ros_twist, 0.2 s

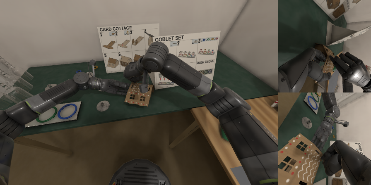R 534 50 120, 40 -13 -91, 23 97 -4, 0, tips 21 44 80, 17 48 124, 6 43 74, -10 40 66, -22 39 59. L 503 86 113, -34 -92 19, -59 37 72, 49, tips 15 -15 125, 20 -77 125, 4 -81 126, -13 -80 122, -28 -82 109. Base. Head 3 40. Camera 162 6 472, 64 4 -77, 5 -100 -1

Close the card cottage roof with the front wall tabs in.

right_twist: {linear: {x: 0.002, y: -0.001, z: -0.001}, angular: {x: 0.00, y: 0.00, z: 0.00}}
right_gripper: {position: 0.000}
right_thumb: {thumb_x: 0.000, thumb_y: 0.000, thumb_z: 0.000}
right_index: {index_x: 0.002, index_y: -0.024, index_z: -0.007}
right_middle: {middle_x: 0.000, middle_y: 0.000, middle_z: 0.000}
right_ring: {ring_x: 0.000, ring_y: 0.000, ring_z: 0.000}
right_little: {little_x: 0.000, little_y: 0.000, little_z: 0.000}
left_twist: {linear: {x: 0.002, y: 0.000, z: -0.004}, angular: {x: 0.00, y: 0.00, z: 0.00}}
left_gripper: {position: 0.050}
left_thumb: {thumb_x: 0.000, thumb_y: 0.000, thumb_z: 0.000}
left_index: {index_x: 0.005, index_y: -0.011, index_z: 0.000}
left_middle: {middle_x: 0.000, middle_y: 0.000, middle_z: 0.000}
left_ring: {ring_x: 0.000, ring_y: 0.000, ring_z: 0.000}
left_little: {little_x: 0.000, little_y: 0.000, little_z: 0.000}
cmd_vel: {linear: {x: 0.000, y: 0.000}, angular: {z: 0.00}}
head: {pan: 0.00, tilt: 0.00}
